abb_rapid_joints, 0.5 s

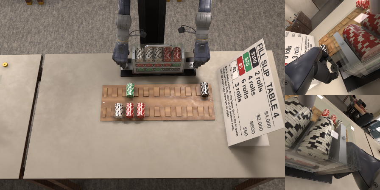R joints 23 -47 -26 120 -28 -41 15, 277 -143 35, 0 0 -100, 98 -19 0, 15, tips 15 25 125, 16 66 125, 7 45 62, -10 43 56, -22 41 51. L joints -24 -42 18 126 4 -49 12, 290 225 60, 0 0 -100, -100 0 0, 13, tips 15 -27 124, 15 -66 125, 6 -45 63, -11 -43 56, -22 -41 51. Torso joints 701. Base. Camera 1061 -5 1303, -43 -3 -90, -1 100 -3
T_ROB_R: MoveAbsJ [23.5,-46.7,-25.7,120.4,-28.0,-41.0,15.3], vmax, fine, tool0;
T_ROB_R: g_MoveTo 15.1;
T_ROB_R: Set_thumb [14.8,25.1,124.6];
T_ROB_R: Set_index [15.6,65.6,124.9];
T_ROB_R: Set_middle [6.8,44.7,62.3];
T_ROB_R: Set_ring [-10.3,43.0,56.1];
T_ROB_R: Set_little [-21.8,41.5,51.0];
T_ROB_L: MoveAbsJ [-23.6,-42.2,17.9,125.9,4.4,-48.8,12.3], vmax, fine, tool0;
T_ROB_L: g_MoveTo 13.3;
T_ROB_L: Set_thumb [15.3,-26.9,124.0];
T_ROB_L: Set_index [15.5,-65.8,125.1];
T_ROB_L: Set_middle [6.4,-44.7,62.7];
T_ROB_L: Set_ring [-10.5,-43.0,55.8];
T_ROB_L: Set_little [-21.9,-41.5,51.0];
Set_torso [701.5];
Set_base [0.0,0.0,0.0];

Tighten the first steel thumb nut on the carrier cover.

T_ROB_R: MoveAbsJ [23.8,-46.9,-25.8,120.4,-28.3,-40.9,15.6], vmax, fine, tool0;
T_ROB_R: g_MoveTo 23.6;
T_ROB_R: Set_thumb [14.8,20.0,124.5];
T_ROB_R: Set_index [15.1,72.3,124.9];
T_ROB_R: Set_middle [6.8,42.7,69.6];
T_ROB_R: Set_ring [-10.3,40.8,62.3];
T_ROB_R: Set_little [-20.8,39.3,56.2];
T_ROB_L: g_MoveTo 0.0;
T_ROB_L: Set_thumb [16.9,-40.6,120.3];
T_ROB_L: Set_index [17.3,-52.0,121.2];
T_ROB_L: Set_middle [6.4,-44.7,62.6];
T_ROB_L: Set_ring [-10.8,-43.4,55.5];
T_ROB_L: Set_little [-21.3,-40.8,51.1];
Set_base [-0.2,0.0,0.0];
